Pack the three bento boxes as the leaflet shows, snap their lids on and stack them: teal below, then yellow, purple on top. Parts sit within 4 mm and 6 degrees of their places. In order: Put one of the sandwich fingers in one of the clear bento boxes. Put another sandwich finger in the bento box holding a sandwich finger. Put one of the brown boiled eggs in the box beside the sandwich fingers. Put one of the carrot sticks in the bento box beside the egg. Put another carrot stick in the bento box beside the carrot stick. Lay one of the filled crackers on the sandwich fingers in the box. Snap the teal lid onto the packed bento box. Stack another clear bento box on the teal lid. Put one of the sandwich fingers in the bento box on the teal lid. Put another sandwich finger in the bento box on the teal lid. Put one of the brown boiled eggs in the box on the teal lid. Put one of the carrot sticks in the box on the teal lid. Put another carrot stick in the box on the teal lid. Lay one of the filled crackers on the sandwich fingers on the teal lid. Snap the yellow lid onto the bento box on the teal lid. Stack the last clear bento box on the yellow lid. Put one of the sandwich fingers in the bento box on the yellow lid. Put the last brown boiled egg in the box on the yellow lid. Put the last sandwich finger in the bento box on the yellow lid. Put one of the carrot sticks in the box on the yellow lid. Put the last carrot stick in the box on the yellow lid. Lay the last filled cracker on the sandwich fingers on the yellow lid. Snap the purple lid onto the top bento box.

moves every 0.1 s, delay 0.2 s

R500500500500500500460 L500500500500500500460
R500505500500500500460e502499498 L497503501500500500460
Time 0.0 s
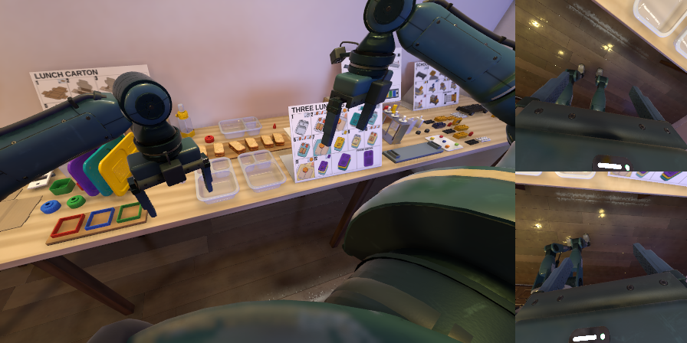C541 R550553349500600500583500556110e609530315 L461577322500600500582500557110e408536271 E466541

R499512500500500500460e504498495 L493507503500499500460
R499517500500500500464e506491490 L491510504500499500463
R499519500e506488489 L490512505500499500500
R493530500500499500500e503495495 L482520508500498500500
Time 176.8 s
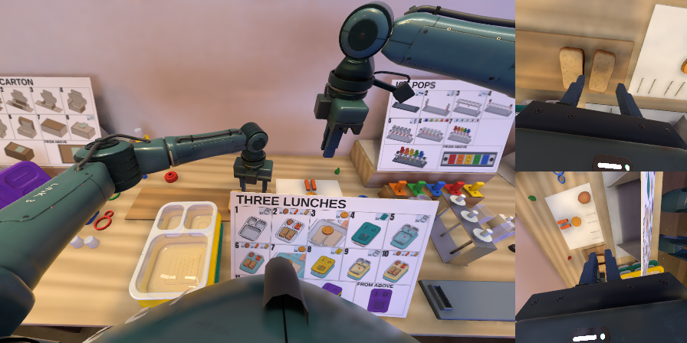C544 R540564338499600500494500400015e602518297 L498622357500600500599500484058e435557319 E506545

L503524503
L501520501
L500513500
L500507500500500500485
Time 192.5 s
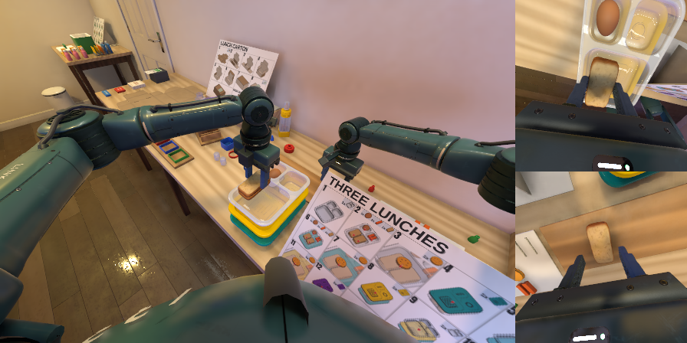C544 R565622366500600501431499572062e598546301 L500595345500600500574500433046e429544321 E506545

L499518497
L499523498
L501522500
L501518500
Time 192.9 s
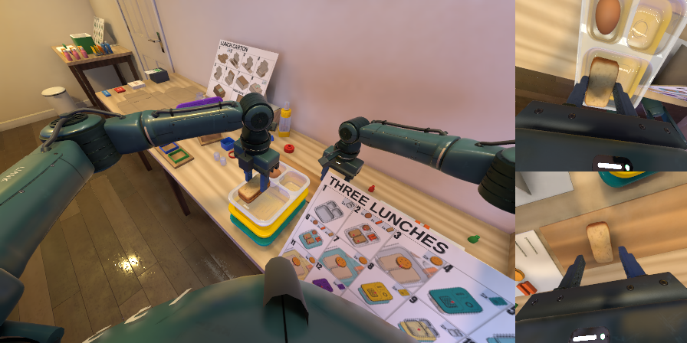C544 R565622366500600501431499573062e598546301 L500600345500600500574500433046e429547320 E506545

L500511500500500500500
L499506499
L500503499
L500502500
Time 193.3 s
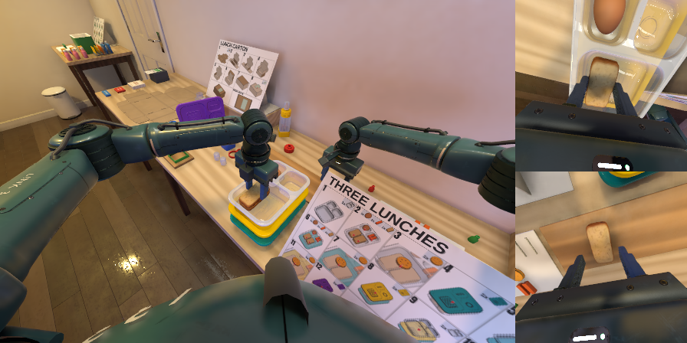C544 R565622366500600501431499573062e598546301 L500607345500600500574500433046e429550320 E506545

hold
hold
hold
R501512501 L500499500500500500514
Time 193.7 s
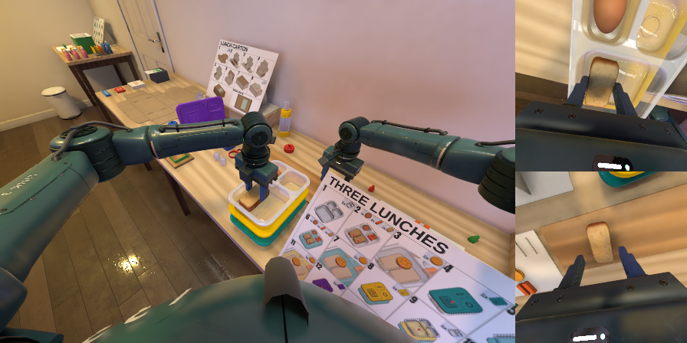C544 R565622366500600501431499573062e598546301 L500608345500600500574500433046e429550320 E506545

R502522502 L500499500500500500505
R502524502 L500500500
R501520502
R501514501
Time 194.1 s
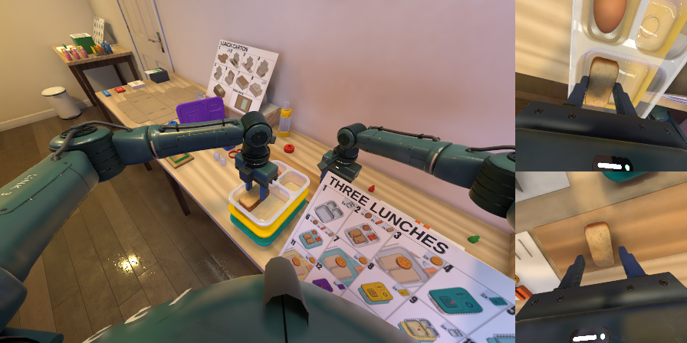C544 R566629366500600501431499573062e595550301 L500608345500600500574500433046e429550320 E506545

R500506501500500499480 L500499500
L500495500
R500500500500500500500 L499488500
L494477501
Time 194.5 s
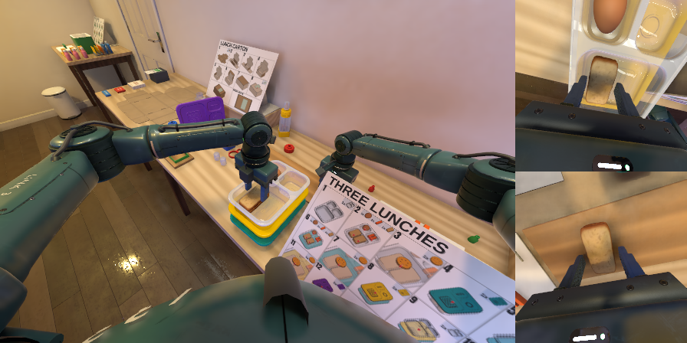C544 R566633367501600500431500573052e593553302 L500607345500600500574500433051e429550320 E506545

R500500500 L487468503500499500500
L468471509500497500500
R500500500500500500495 L450481514499496500475e461487489
L440489515499495500500e456491484
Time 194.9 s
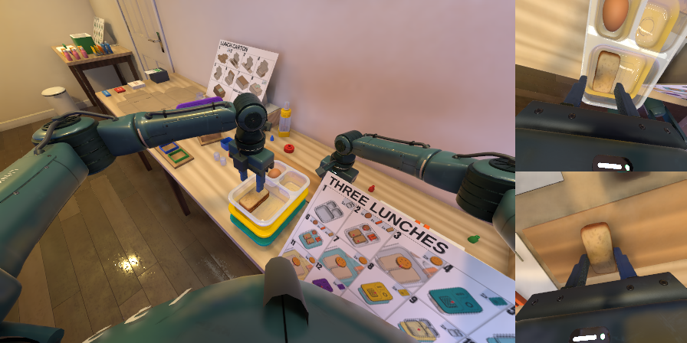C544 R566633367500600500431500573046e593553302 L493596346500600500575500434051e423545319 E506545

R500498500 L438493514500495500500e456494480
R499487500 L437495514500495501500e459494478
R499473500e508482499 L438495515500495501500
R500457499e511475499 L438496515500495500500
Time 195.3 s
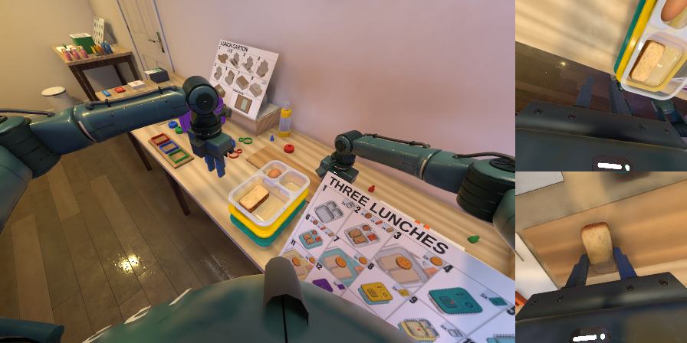C544 R566631367500600500431500573046e594551301 L465592353501600500580499440026e403541311 E506545

R502446499e512471498 L437495516500495500500
R500441499 L439495515500495501500
R497442498 L440495515500495501500
R486445493 L439495516500495500500
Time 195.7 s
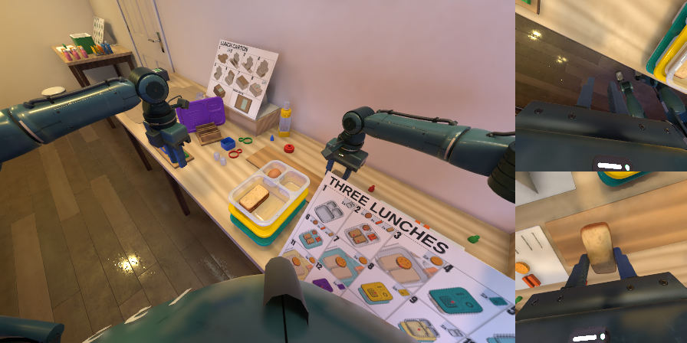C544 R566609366500600501431500573045e600539300 L438589360500600499585499447026e391539301 E506545

R473452486499499500500e500474498 L438495516500495500500
R461465480500498500500 L439495516500495501500
R454477475500498500500 L439494516500495501500e497493497
R450484472499498500500 L440495515500495501500
